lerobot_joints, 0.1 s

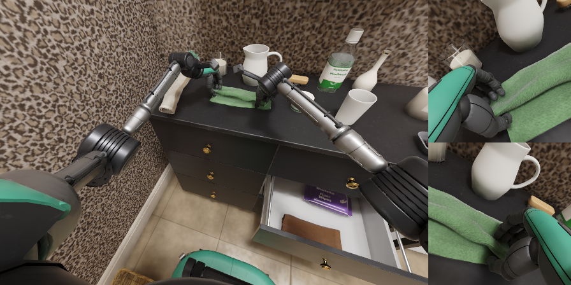R joints 71 4 -60 63 18 -66 64, 694 39 873, 18 16 -97, 98 -15 15, 32, tips 15 25 124, 21 71 125, 4 72 125, -13 70 122, -28 71 109. L joints 59 24 -25 62 44 -58 3, 727 223 872, 13 -20 -97, -98 14 -16, 31, tips 15 -25 124, 21 -71 125, 4 -71 125, -13 -68 122, -28 -70 109. Torso joints 220. Base. Head 18 42. Camera 144 26 1264, 60 23 -77, 31 -95 -5
{"right_j1.pos": 70.9, "right_j2.pos": 4.4, "right_j3.pos": -60.0, "right_j4.pos": 62.8, "right_j5.pos": 18.1, "right_j6.pos": -66.0, "right_j7.pos": 64.2, "right_grip.pos": 33, "right_thumb_x.pos": 15.2, "right_thumb_y.pos": 24.8, "right_thumb_z.pos": 123.9, "right_index_x.pos": 21.2, "right_index_y.pos": 71.3, "right_index_z.pos": 125.2, "right_middle_x.pos": 3.8, "right_middle_y.pos": 72.0, "right_middle_z.pos": 124.7, "right_ring_x.pos": -12.5, "right_ring_y.pos": 69.7, "right_ring_z.pos": 121.8, "right_little_x.pos": -27.7, "right_little_y.pos": 71.2, "right_little_z.pos": 109.1, "left_j1.pos": 59.2, "left_j2.pos": 23.5, "left_j3.pos": -24.8, "left_j4.pos": 62.5, "left_j5.pos": 43.5, "left_j6.pos": -58.4, "left_j7.pos": 2.7, "left_grip.pos": 32, "left_thumb_x.pos": 15.4, "left_thumb_y.pos": -25.0, "left_thumb_z.pos": 124.1, "left_index_x.pos": 21.3, "left_index_y.pos": -70.9, "left_index_z.pos": 125.3, "left_middle_x.pos": 3.8, "left_middle_y.pos": -71.1, "left_middle_z.pos": 125.3, "left_ring_x.pos": -12.6, "left_ring_y.pos": -68.5, "left_ring_z.pos": 121.6, "left_little_x.pos": -27.9, "left_little_y.pos": -70.2, "left_little_z.pos": 109.1, "t1.pos": 219.6, "forward.pos": 0.0, "left.pos": 0.0, "turn_left.pos": 0.0, "pan.pos": 18.0, "tilt.pos": 41.9}

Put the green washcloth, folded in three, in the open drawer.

{"right_j1.pos": 70.6, "right_j2.pos": 4.6, "right_j3.pos": -60.4, "right_j4.pos": 62.9, "right_j5.pos": 16.7, "right_j6.pos": -64.9, "right_j7.pos": 65.0, "right_grip.pos": 28, "right_thumb_x.pos": 15.1, "right_thumb_y.pos": 26.8, "right_thumb_z.pos": 124.0, "right_index_x.pos": 21.2, "right_index_y.pos": 67.5, "right_index_z.pos": 125.2, "right_middle_x.pos": 3.8, "right_middle_y.pos": 68.0, "right_middle_z.pos": 124.8, "right_ring_x.pos": -12.5, "right_ring_y.pos": 66.1, "right_ring_z.pos": 121.8, "right_little_x.pos": -27.7, "right_little_y.pos": 68.5, "right_little_z.pos": 109.1, "left_j1.pos": 58.9, "left_j2.pos": 23.3, "left_j3.pos": -24.5, "left_j4.pos": 62.0, "left_j5.pos": 43.7, "left_j6.pos": -56.8, "left_j7.pos": 2.1, "left_grip.pos": 28, "left_thumb_x.pos": 15.8, "left_thumb_y.pos": -30.7, "left_thumb_z.pos": 122.7, "left_index_x.pos": 20.8, "left_index_y.pos": -66.9, "left_index_z.pos": 124.8, "left_middle_x.pos": 3.8, "left_middle_y.pos": -69.1, "left_middle_z.pos": 125.4, "left_ring_x.pos": -12.6, "left_ring_y.pos": -66.2, "left_ring_z.pos": 121.6, "left_little_x.pos": -27.9, "left_little_y.pos": -67.9, "left_little_z.pos": 109.1, "t1.pos": 219.4, "forward.pos": 0.0, "left.pos": 0.1, "turn_left.pos": 0.0, "pan.pos": 18.0, "tilt.pos": 42.0}
